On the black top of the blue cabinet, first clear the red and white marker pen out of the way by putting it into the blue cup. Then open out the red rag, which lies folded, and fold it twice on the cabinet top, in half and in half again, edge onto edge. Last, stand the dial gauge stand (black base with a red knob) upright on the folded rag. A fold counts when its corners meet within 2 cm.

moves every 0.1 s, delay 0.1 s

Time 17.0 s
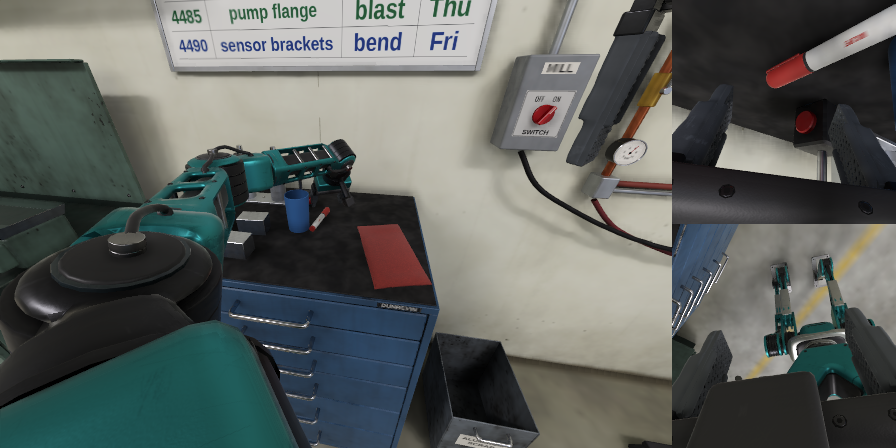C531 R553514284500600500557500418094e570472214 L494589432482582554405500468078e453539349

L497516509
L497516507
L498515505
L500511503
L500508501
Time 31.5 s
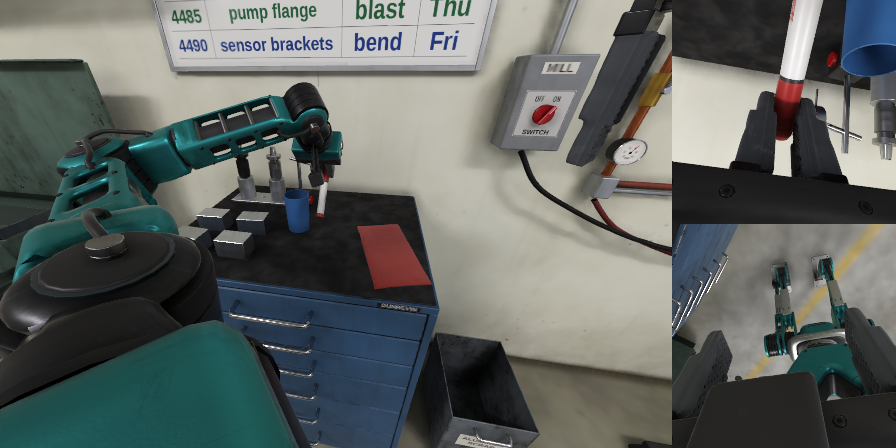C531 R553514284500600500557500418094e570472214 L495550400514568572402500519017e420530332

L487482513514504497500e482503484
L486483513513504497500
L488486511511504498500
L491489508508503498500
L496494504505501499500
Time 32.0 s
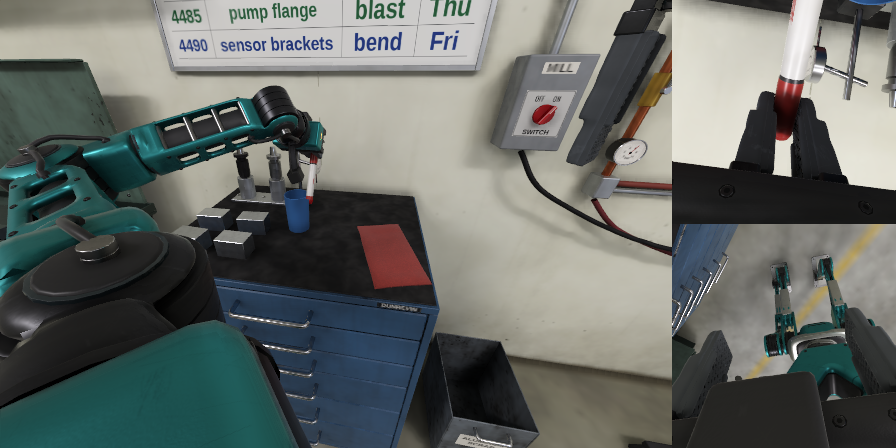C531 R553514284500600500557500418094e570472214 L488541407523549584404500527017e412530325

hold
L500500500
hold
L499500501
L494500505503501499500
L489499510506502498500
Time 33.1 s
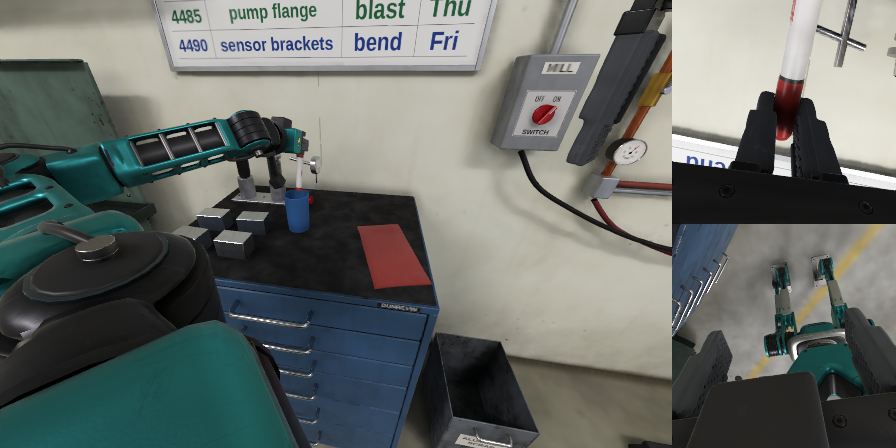C531 R553514284500600500557500418094e570472214 L478540417532526591406500533017e406532316

L491529503505502499500e496520492
L495534498e498526493
L497536495500500500497e500535492
L498535495500500500497e503545490
L499534495499500500497e507548489
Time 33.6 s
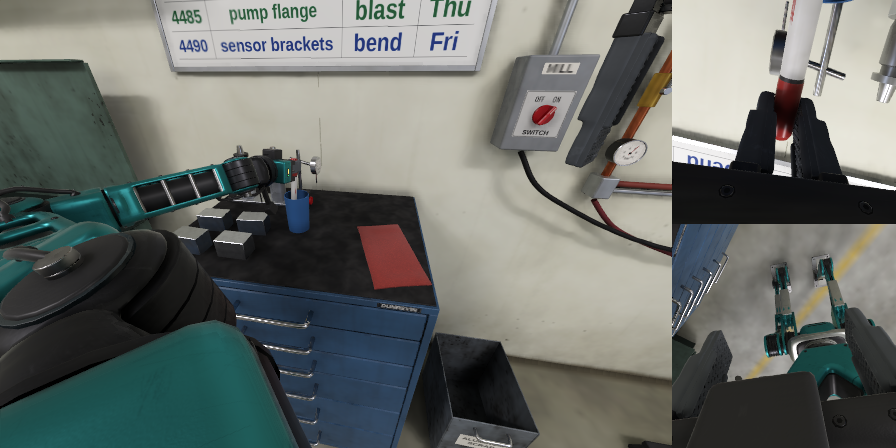C531 R553514284500600500557500418094e570473214 L474557417535520592407500535017e405550311

L500529496499500500497e508541489
L500520497500500500497e507528492
L500512498500500500497e504515495
L500505499500500500497
L500501499500500500497
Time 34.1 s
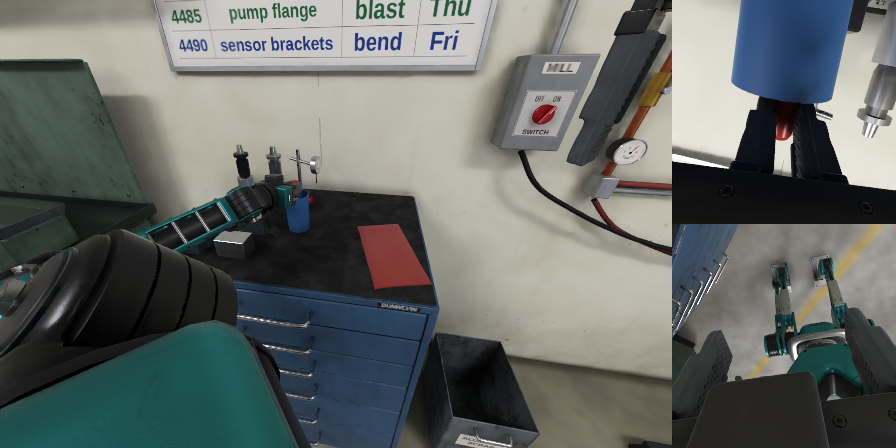C531 R553514284500600500557500418094e570472214 L474568416535520592406500535017e409563307

L500500500500500500497
L500499500500500500497
L500499500500500500497
L500500500500500500512
hold
hold
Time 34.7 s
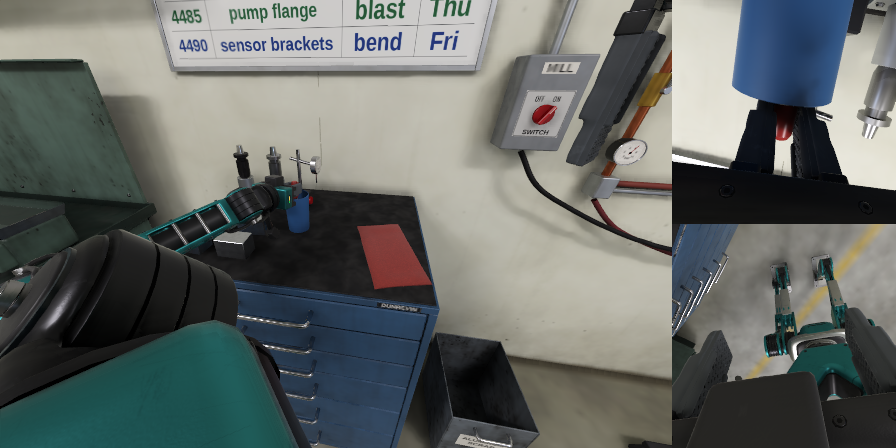C531 R553514284500600500557500418094e570472214 L473568415535520592406500535021e408563307

hold
hold
hold
L496494491e497501492
L493487482499500500505e494503484
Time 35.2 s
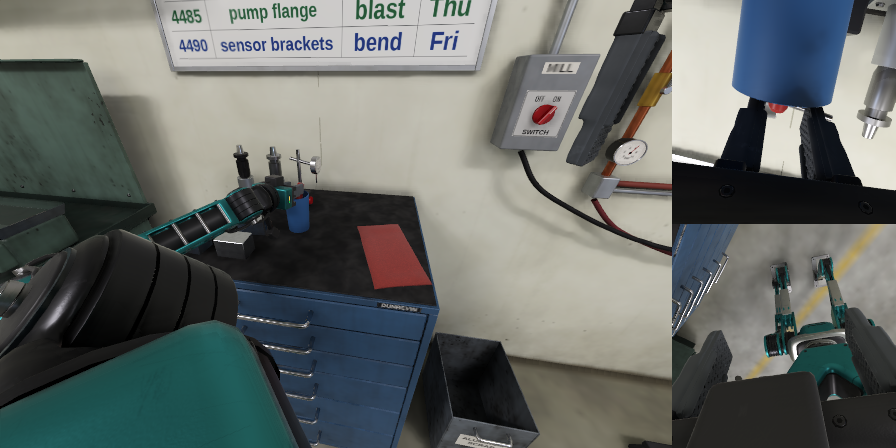C531 R553514284500600500557500418094e570472214 L473567414535520592406500535029e408563306

L492483474498499499500
L495482472496498498517
L505486477491496495500
L516491483484493491520
L526496488479490488500
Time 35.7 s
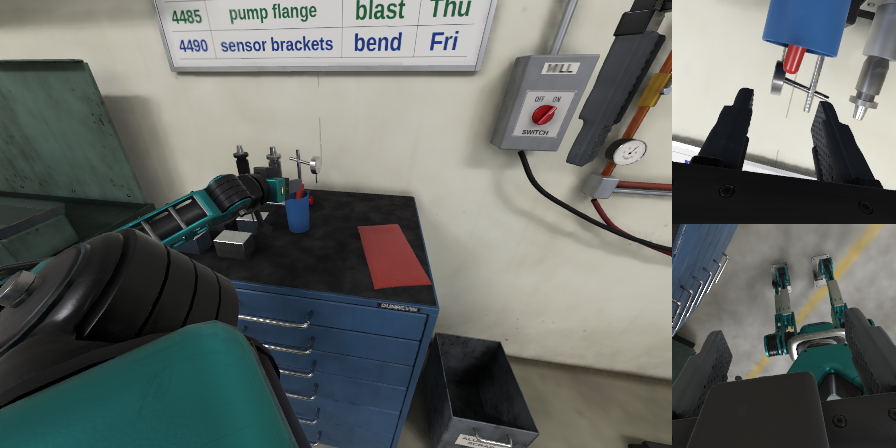C531 R553514284500600500557500418094e570473214 L474559401531531590405512528057e405561302

L531500491476487487509e517488544
L531502492476485486500e522485547
L529503493477483485500e523480544
L526504493478482484500e522477538
L525504493479481484500e521473533
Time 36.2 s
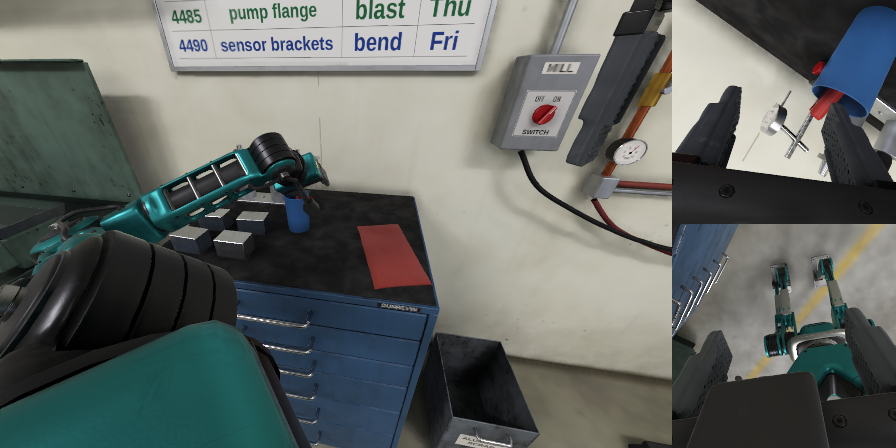C531 R553514284500600500557500418094e570472214 L490560397519561577410543488066e416551325

L524505493480480484500e522473529
L524505493482478485500
L523506493483477486500
L521506494484476487500
L521507494484475487500
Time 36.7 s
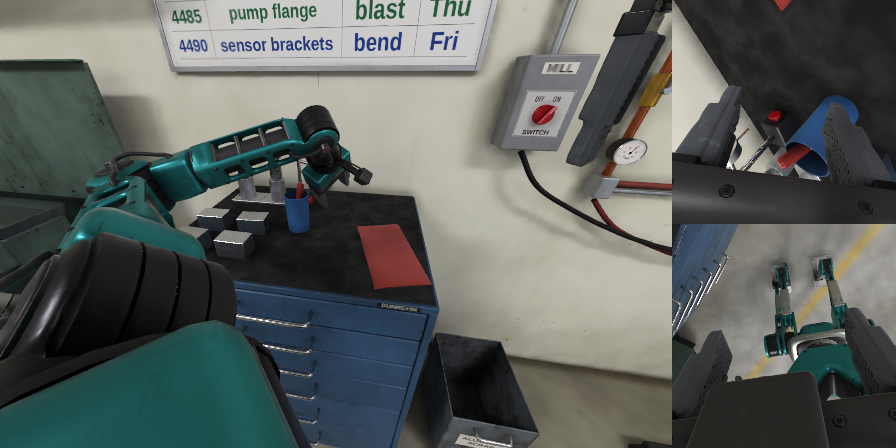C531 R553514284500600500557500418094e570472214 L503564393510581558440551438066e428535339

L521508493485474487500
L521508493485474488500
L521507494485473489500
L520508494486472491500
L519509493488472492500
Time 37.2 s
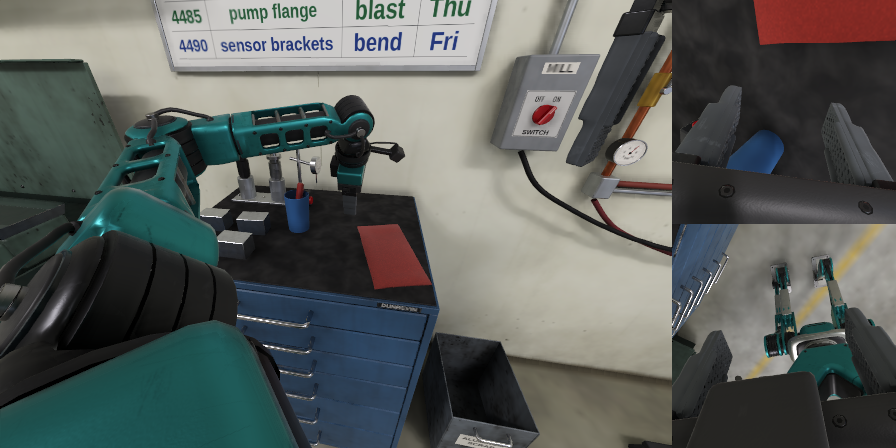C531 R553514284500600500557500418094e570472214 L514568389504593536491536407066e442522346

L519509494489471493500
L519510494489470495500
L519510494488470496500
L518510494489471495500
L517510494490470495500
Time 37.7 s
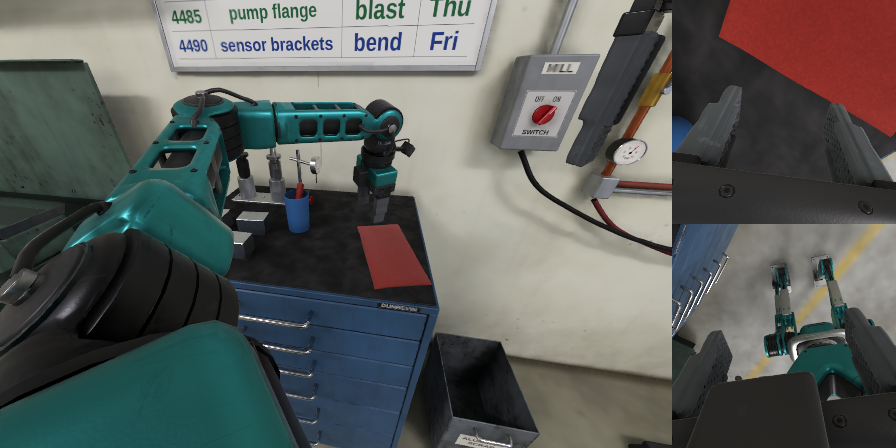C531 R553514284500600500557500418094e570472214 L525573386499599515547514413066e457518349

L515510495491470496500
L511511497494469497500
L507512498496468498500e510500501
L505513498498468499500e507499500
L503513499499468499500e506501501
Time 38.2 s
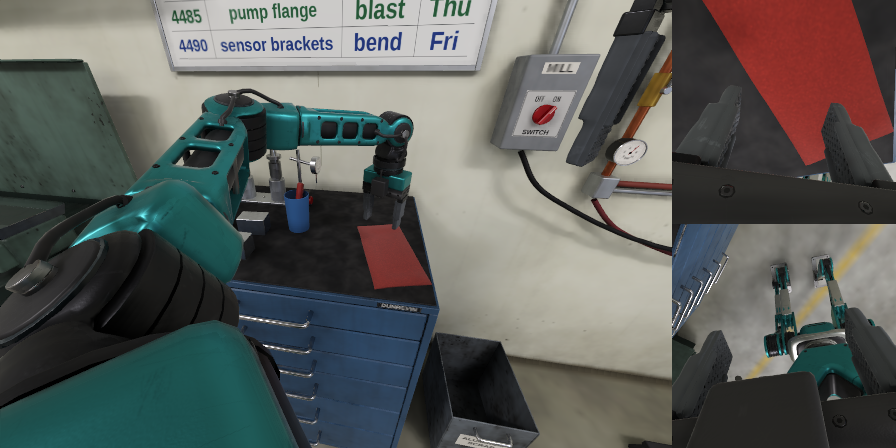C531 R553514284500600500557500418094e570472214 L530580384499600503589503455066e465518350

L503513499498469499500e505502501
L503512499498469499500
L503510499499474500500
L502508499499481500500
L501504500500489500500
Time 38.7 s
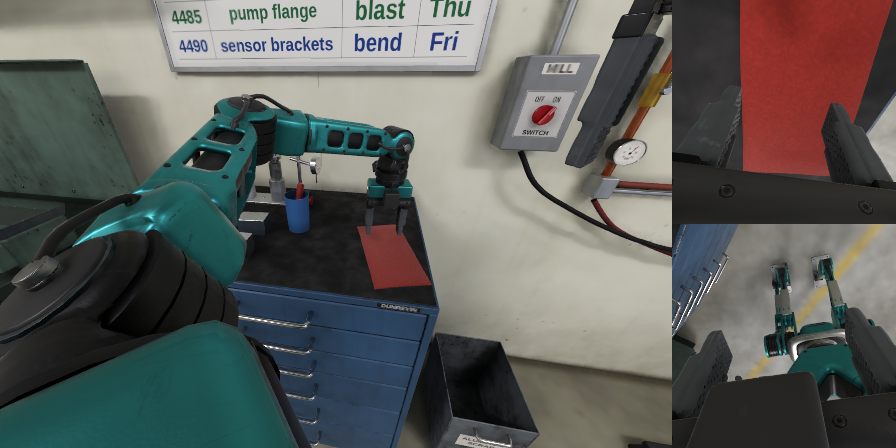C531 R553514284500600500557500418094e570473214 L532586383499600500600501504066e467519351

hold
hold
L501512500
L502525500
L502531500
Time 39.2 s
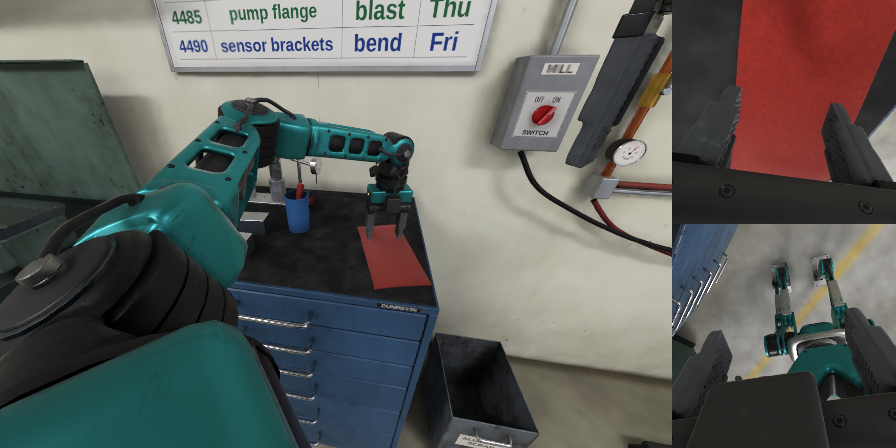C531 R553514284500600500557500418094e570473214 L532592383499600500600501508066e468521351

L502529500500501499500
L500520500500503499500
L498511499500506500500
L496506499500511500500
L493506499500515500500
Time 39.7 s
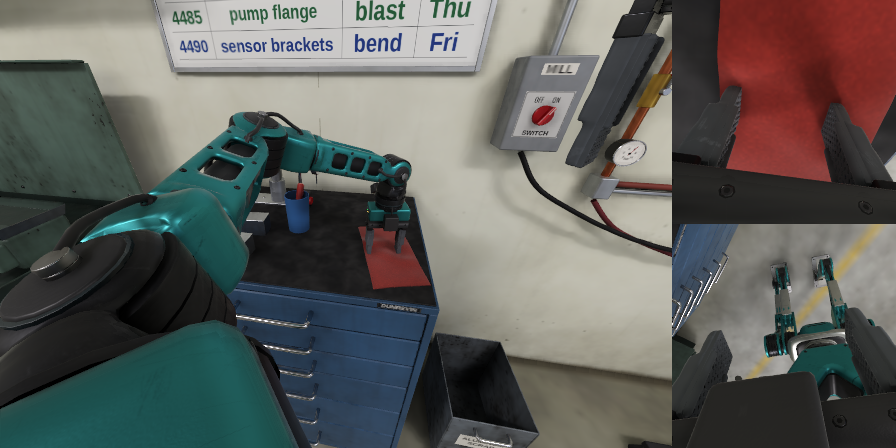C531 R553514284500600500557500418094e570473214 L533600383500600500600500498066e469524352

L491506499500517501500
L491506498499518501500
L491506498499519500500
L490506498500519500500e491498499
L491506498500519501500e493499499
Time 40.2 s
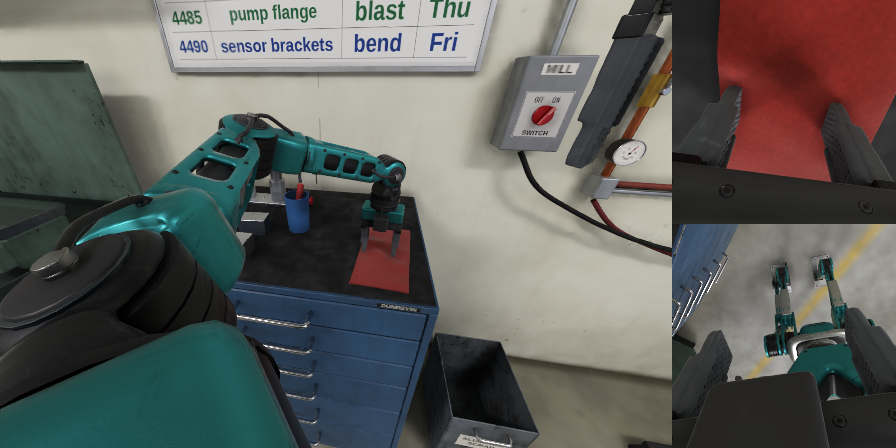C531 R553514284500600500557500418094e570473214 L529600382500600501594500465065e465524351

L491506499499519501500e494503500
L491506499499519500500e492504500
L491506498500519500500e493502500
L492506497500519501500
L492506498499518501500
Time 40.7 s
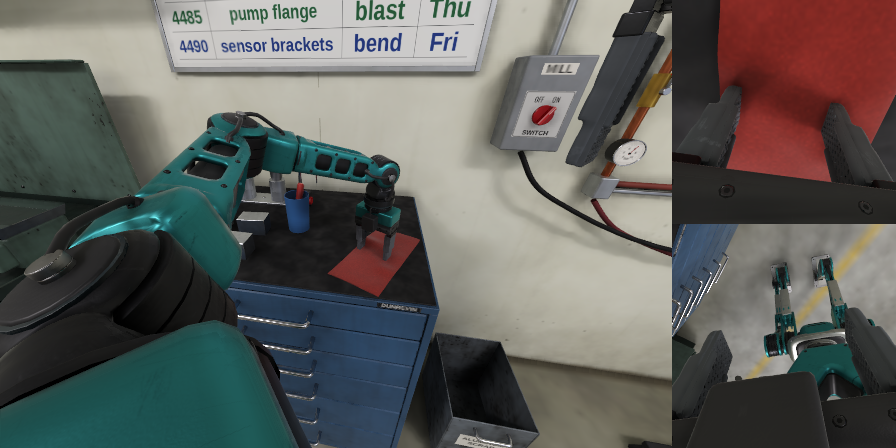C531 R553514284500600500557500418094e570473214 L526600381500600501575501434066e462524351

L492506498499518501500
L492506498500519501500
L492506497500519500500
L492506497499519501500
L493506497499519501500
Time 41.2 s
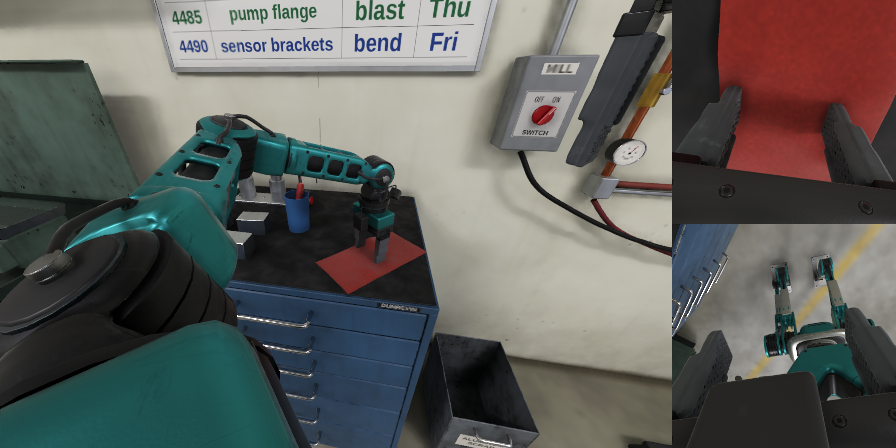C531 R553514284500600500557500418094e570473214 L523600380500600501549501413066e458525351

L493506497500519501500
L492506497500519501500
L492506497499519501500
L493506497499519501500
L493506496500519501500
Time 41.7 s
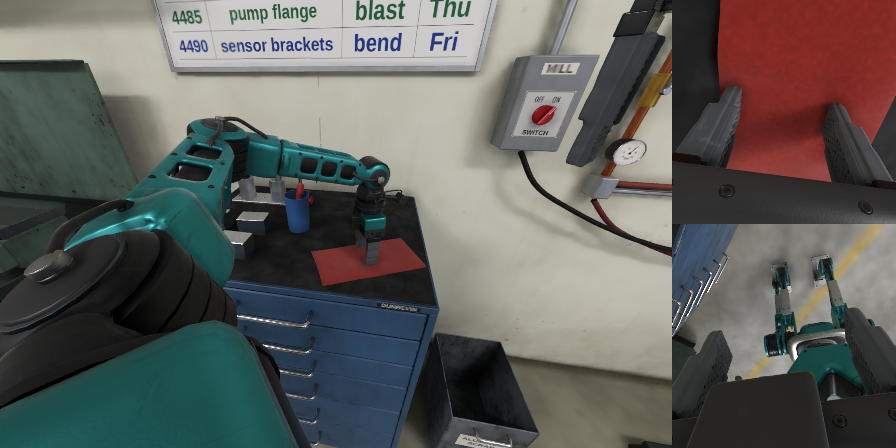C531 R553514284500600500557500418094e570473214 L520600378500600501515501401066e454526350

L493506496500519501500
L493506496499518501500
L494506497499515501500
L495506497500512501500
L496506498500507500500
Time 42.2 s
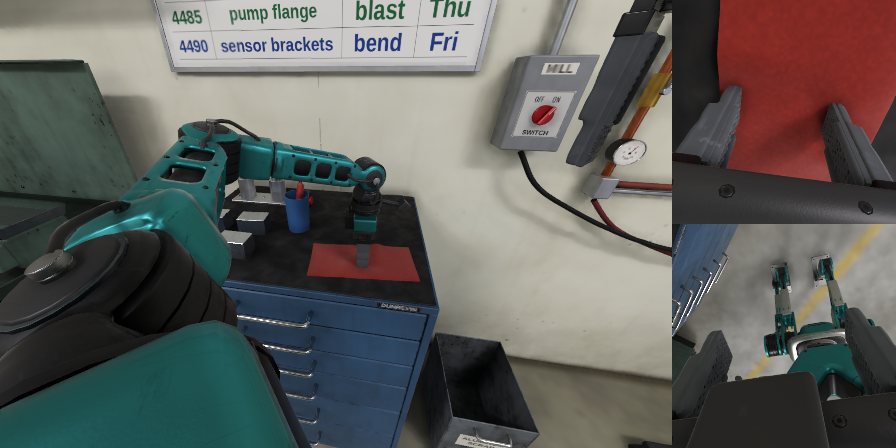C531 R553514284500600500557500418094e570473214 L518600377500600501486501401066e452527349

L497506499
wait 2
L498506499500500501490
L498506499500500501490e501498500
L498506499500500501490e501497500
L498506500
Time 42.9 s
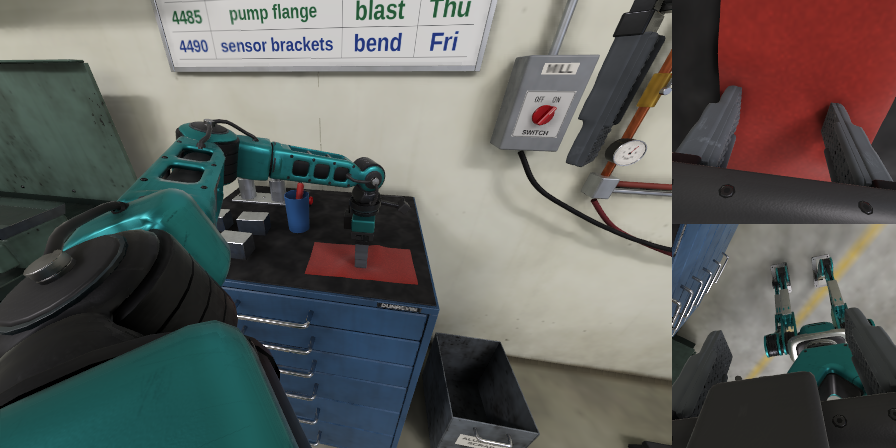C531 R553514284500600500557500418094e570473214 L518600376501600501484501401061e451526349

L498506501500500501490
L498506500499500500490
L498506500499500500490
L498506500500500501490
L498506499500500501490
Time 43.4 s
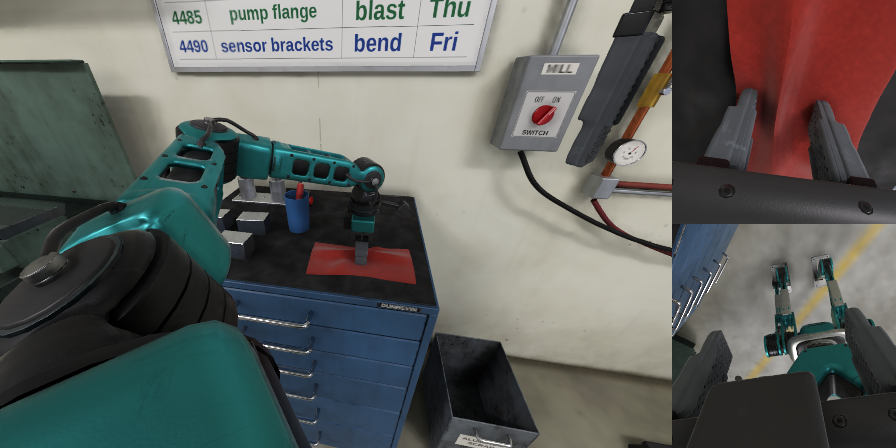C531 R553514284500600500557500418094e570473214 L518600377501600501484501401038e452526349

L498506499499500501490
L498506500499500500490
L498506500500500500490
L498506499499500501490
L498506499499500501490
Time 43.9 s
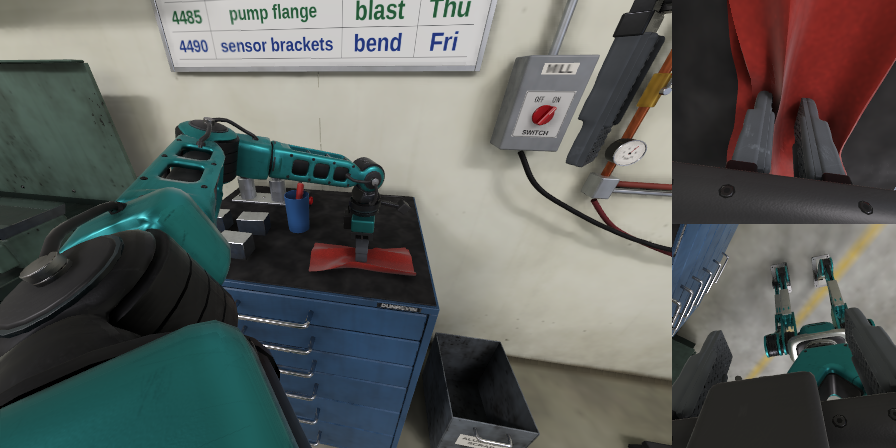C531 R553514284500600500557500418094e570473214 L518600377501600502483502401016e451526349

L498506500499500501493
L498506499499500501494
hold
hold
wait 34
L498498497
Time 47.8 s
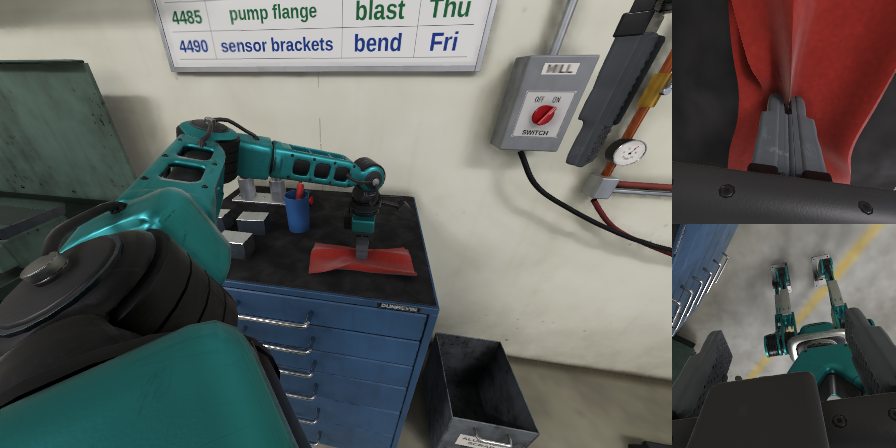C531 R553514284500600500557500418094e570473214 L518600377500600502483502401003e452526349

L498489493
L500478489
L499473485
L498474480
L497477478500500500500
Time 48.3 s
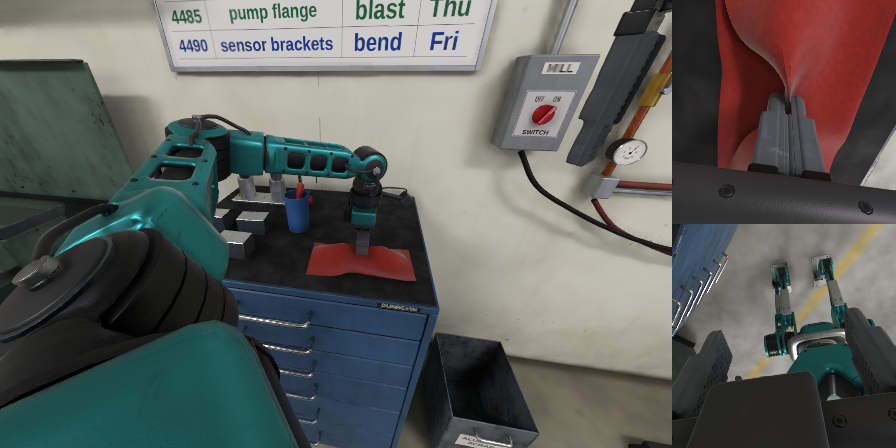C531 R553514284500600500557500418094e570473214 L517590371500600501483501401003e447525348

L497482480
L497487484
L498493491
L500498497
hold
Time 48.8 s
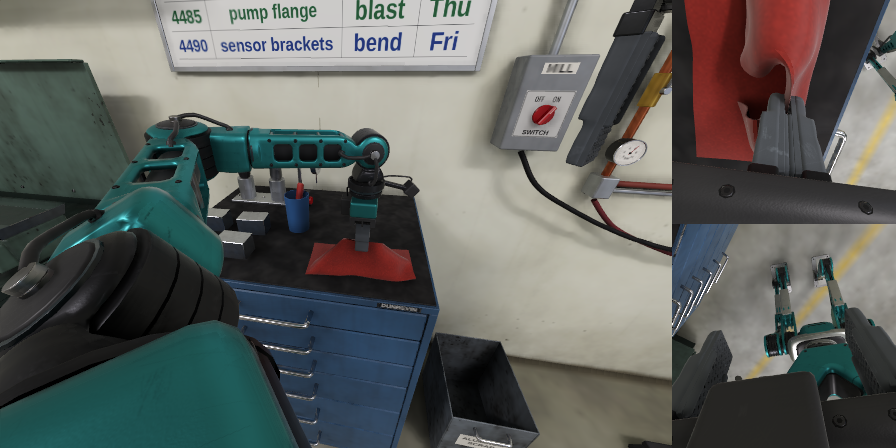C531 R553514284500600500557500418094e570473214 L516583363500600501483501401003e444526347

hold
hold
hold
L499501498
L498502490
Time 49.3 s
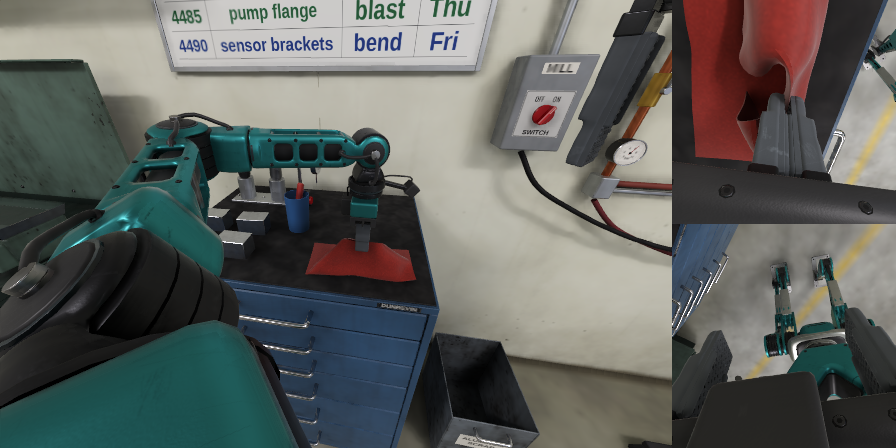C531 R553514284500600500557500418094e570473214 L516583362500600501483501401003e444526347

L497504480
L496507471
L495511466
L494518467
L495523471
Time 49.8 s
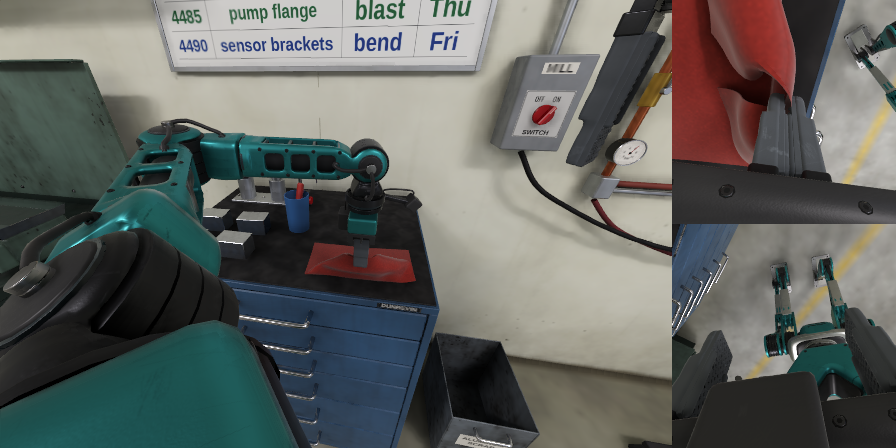C531 R553514284500600500557500418094e570473214 L514587349500600501483501401003e440528345

L496523478
L498520484
L499512491
hold
hold
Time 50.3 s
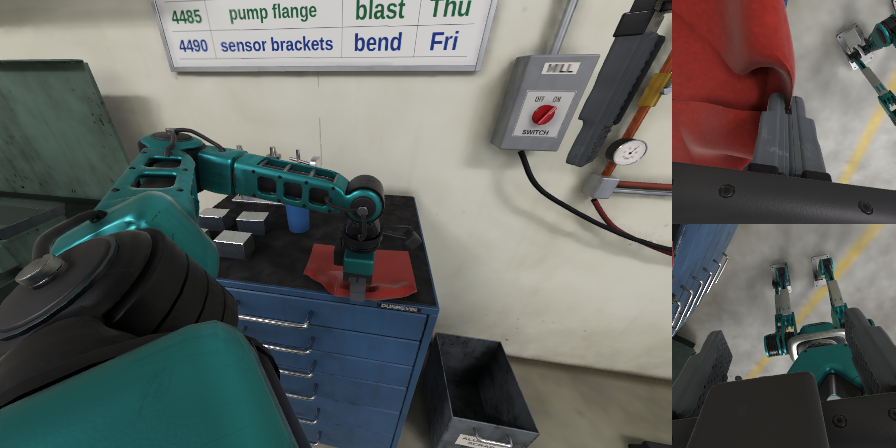C531 R553514284500600500557500418094e570473214 L512597339500600501483501401003e440530345

hold
L500500500500500500537
hold
hold
hold
hold
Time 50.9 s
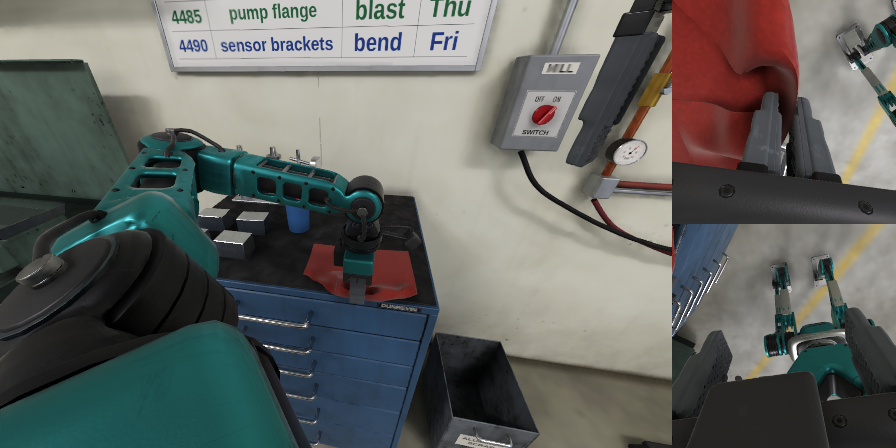C531 R553514284500600500557500418094e570473214 L512597339500600501483501401021e440530345

hold
hold
hold
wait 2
L500488501500500500505
L500477503500500500511
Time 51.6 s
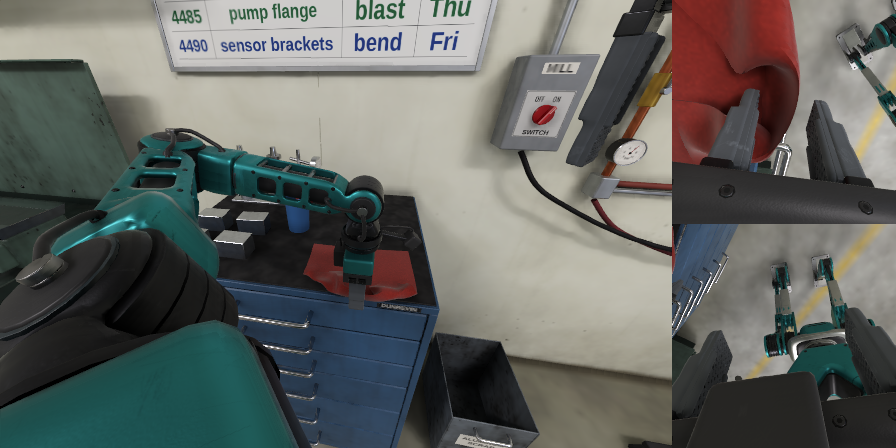C531 R553514284500600500557500418094e570473214 L512596339500600501483501401040e439530345

L502474510
L503477519500500500504
L505485531e506492501
L507494541500500500503
L508499546
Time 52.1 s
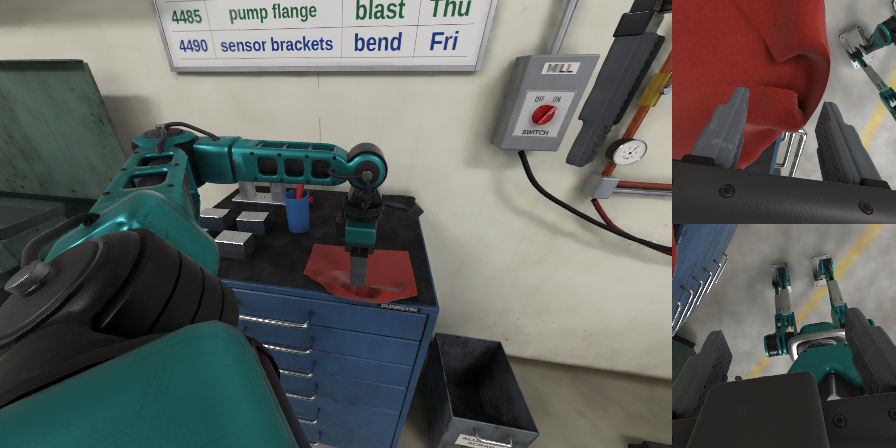C531 R553514284500600500557500418094e570473214 L514585350500600501483501401058e441526346

L507502546
L506502539
L504502529
L503501516
L501500505501500500503
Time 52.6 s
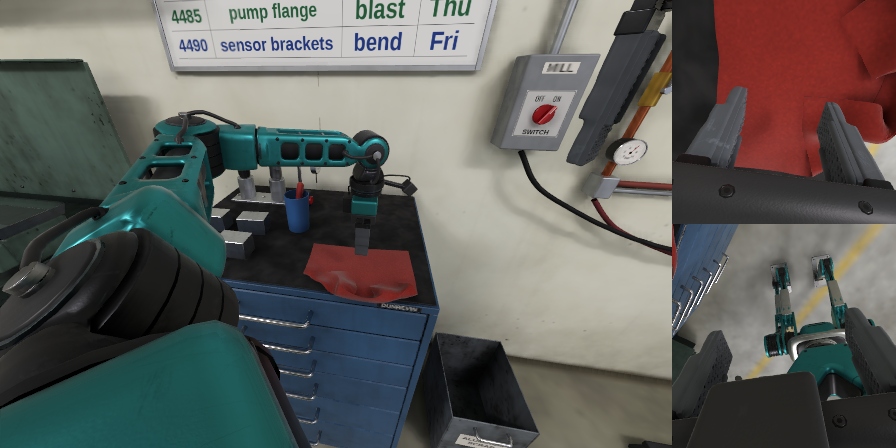C531 R553514284500600500557500418094e570472214 L517585371500600500483500401058e447524348

L500500500
hold
hold
hold
L499511506500500500495
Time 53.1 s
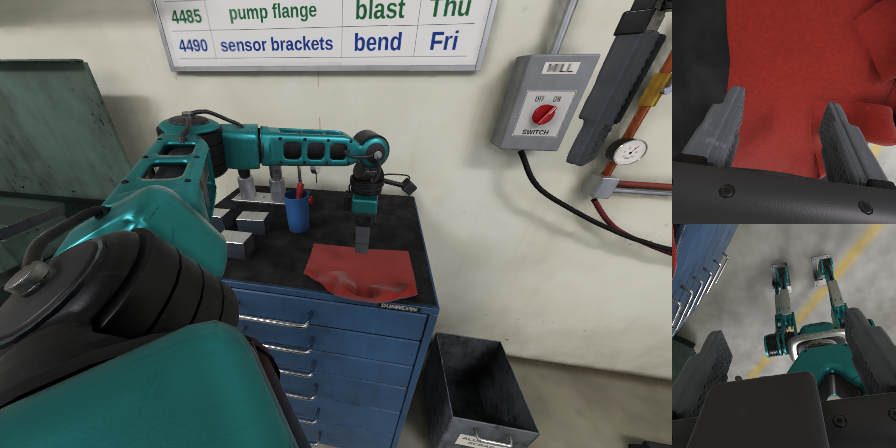C531 R553514284500600500557500418094e570473214 L517585371500600501483501401061e447524348

L498522511500500500489
L498528513
L497529512
L497523504
L498515495
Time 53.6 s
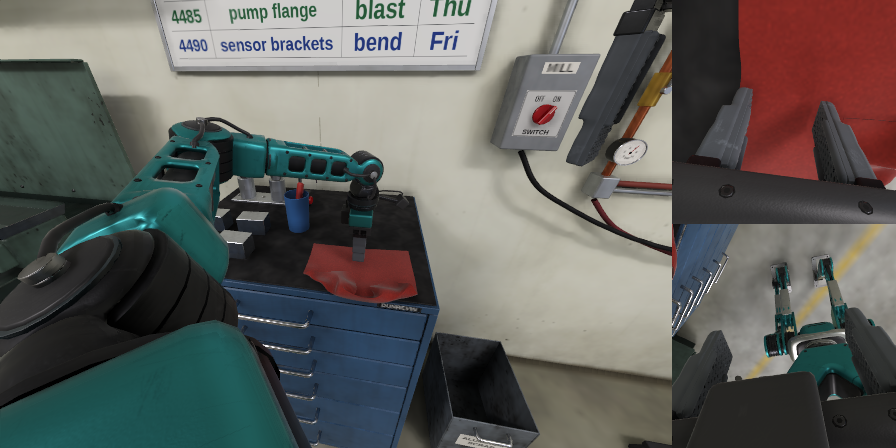C531 R553514284500600500557500418094e570473214 L516599376500600501483501401050e450527349

L497507485500501499500
L495503478500502500500
L494503476
L495503476500502500500
L495503480
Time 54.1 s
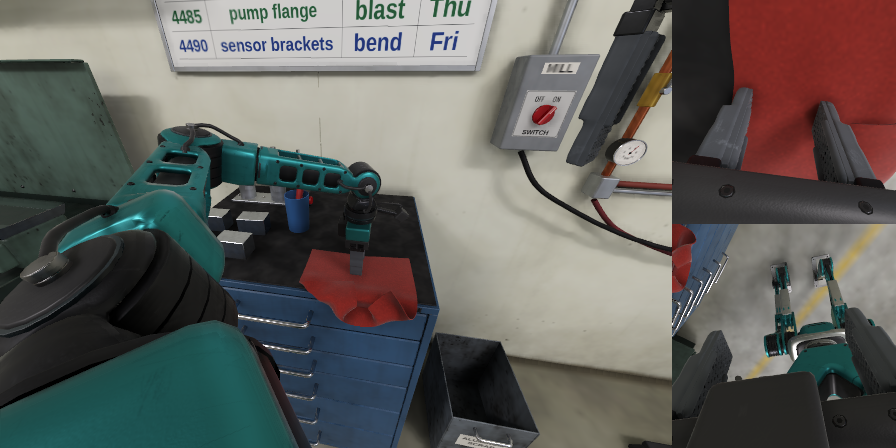C531 R553514284500600500557500418094e570473214 L514600366501600501480501402050e444529347

L496503484
L498503491
hold
hold
hold
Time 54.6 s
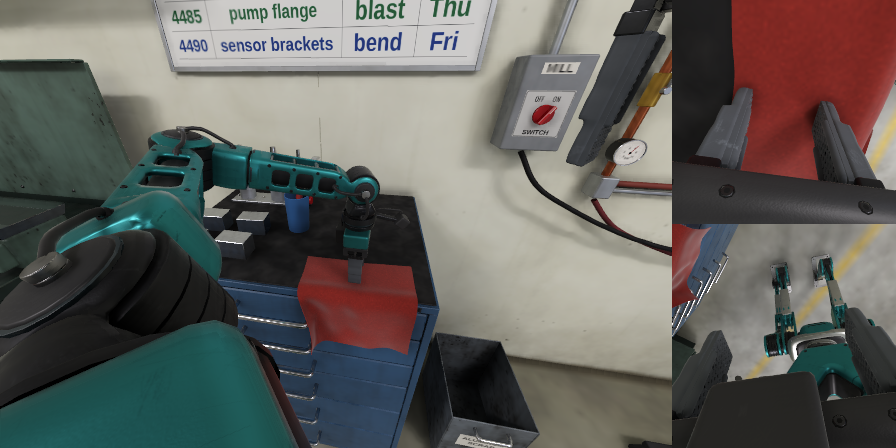C531 R553514284500600500557500418094e570473214 L514600362501600501480501402050e442529346

hold
hold
hold
hold
hold
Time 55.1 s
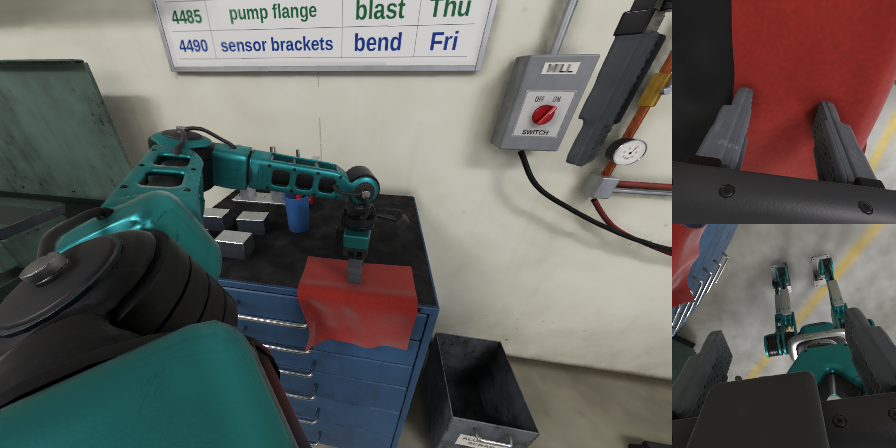C531 R553514284500600500557500418094e570473214 L514600362501600501480501402050e442529346

hold
hold
hold
hold
hold
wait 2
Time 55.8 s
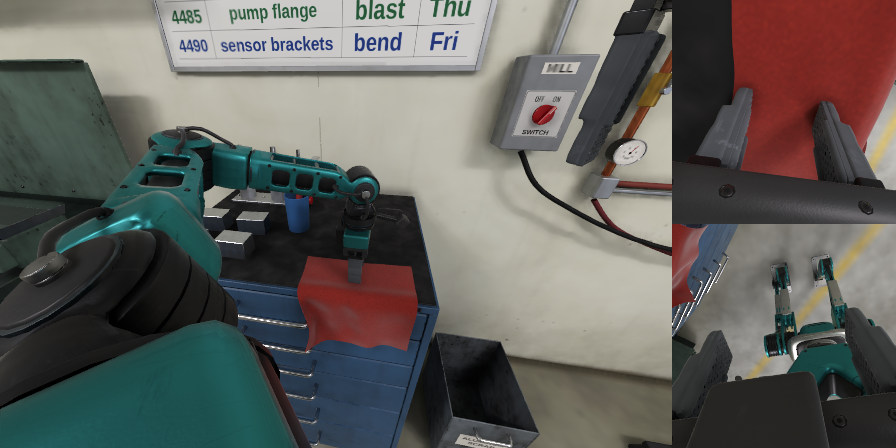C531 R553514284500600500557500418094e570473214 L514600362501600501480501402050e442529346

hold
hold
hold
hold
L500503508
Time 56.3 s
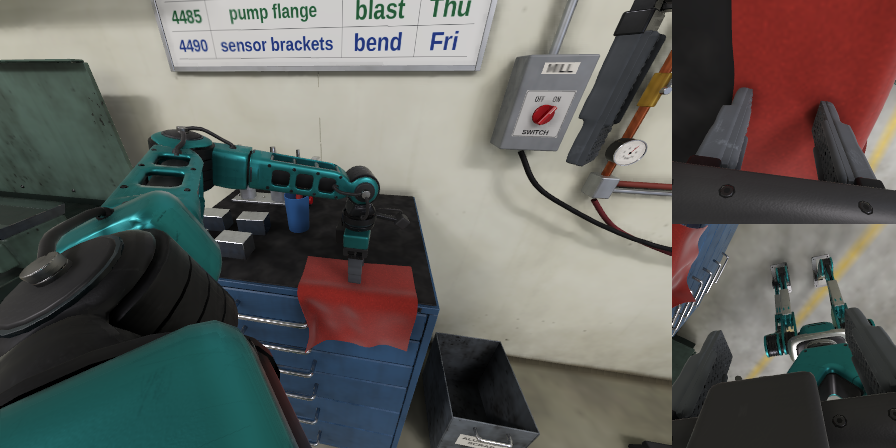C531 R553514284500600500557500418094e570473214 L514600362501600501480501402050e442529346

L502503517
L504503525500501500500
L506503530
L506503534
L506503534
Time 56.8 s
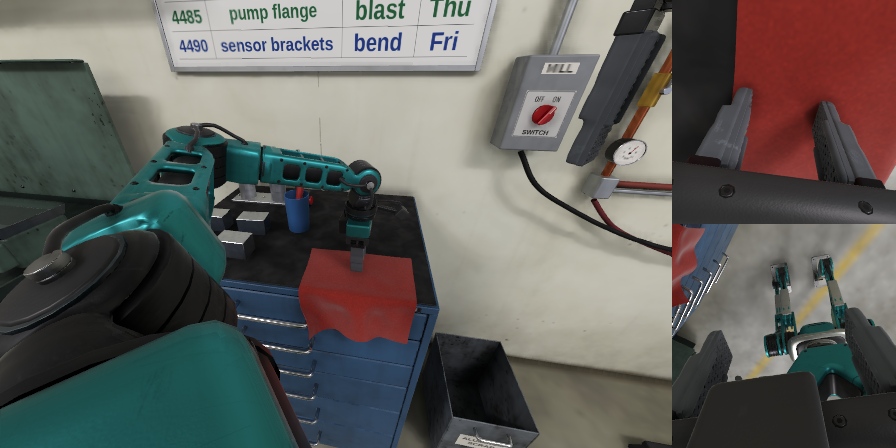C531 R553514284500600500557500418094e570473214 L516600375501600500479501402050e449528349

L507503534
L507503534
L506503534
L506503533
L505503528500501501500
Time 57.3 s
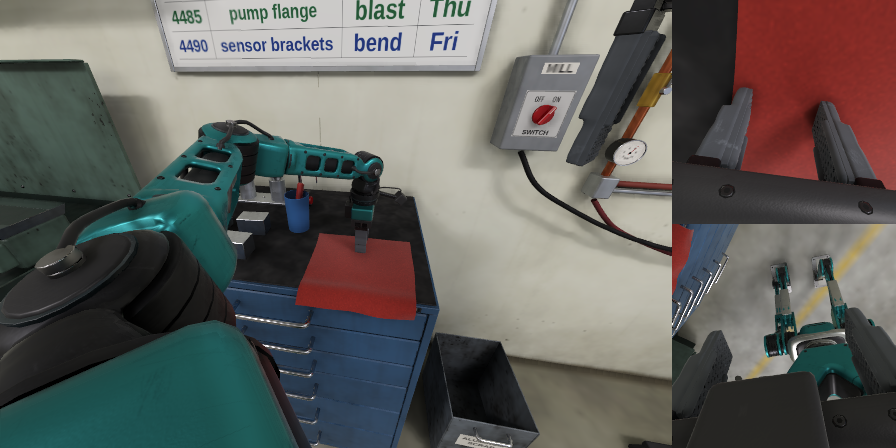C531 R553514284500600500557500418094e570473214 L520600393501600501479501402050e461528351

L504503521
L501503511
L500503504
hold
hold
L499503497
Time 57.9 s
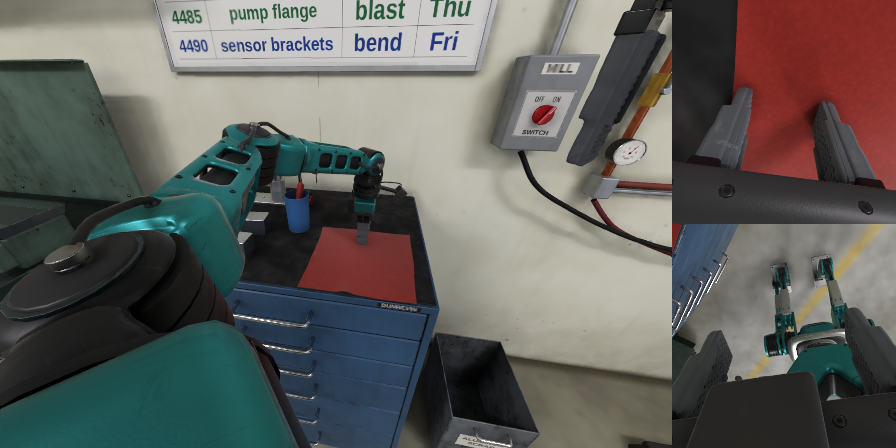C531 R553513284500600500557500418094e570473214 L521600398500600501478501402050e466528352

L498503492500499500500
L498503488
L497503486500499500500
L498503487
L498503490
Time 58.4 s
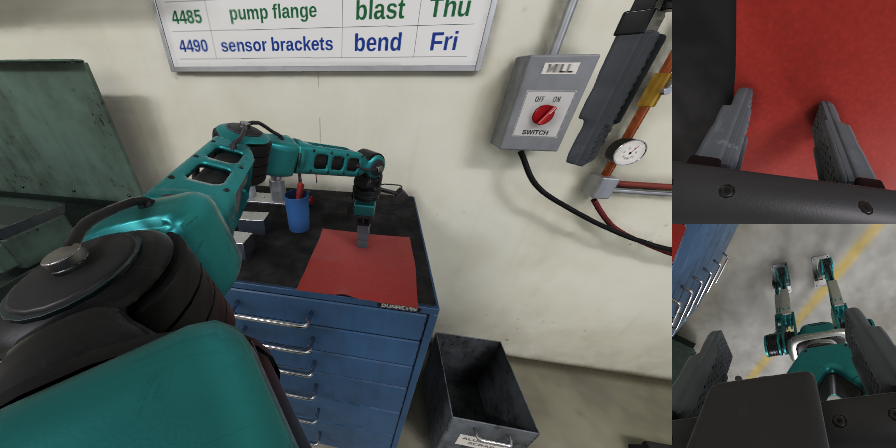C531 R553514284500600500557500418094e570473214 L521600393501600501479501402050e461528351

L499503494
hold
hold
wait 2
R500497500e500496500 L499500499e501494500
R500490500e500489500 L499493499e501487500
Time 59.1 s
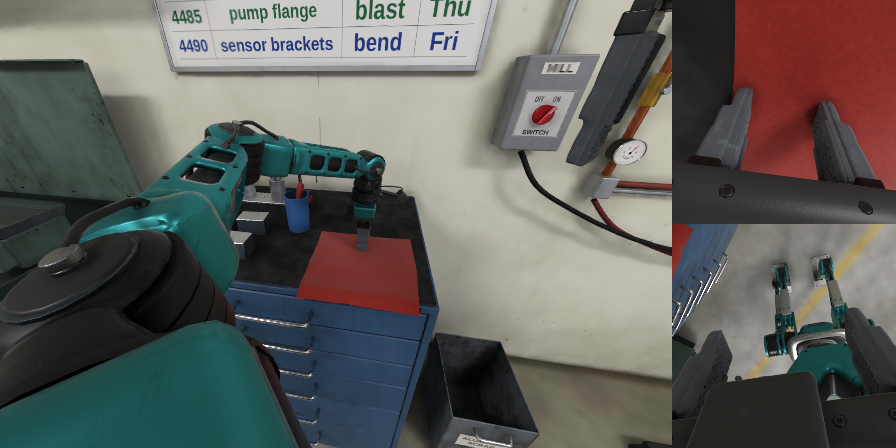C531 R553514284500600500557500418094e570472214 L521600391501600501479501402050e461527351

R500482500e499482500 L500483500e500482500
R500476500e499479501 L500476500e499479500
R500474500e499478501 L500474500e499478500
R500477500e499479500 L499476500e500478500
R500481500e500480500 L499480500e500480500
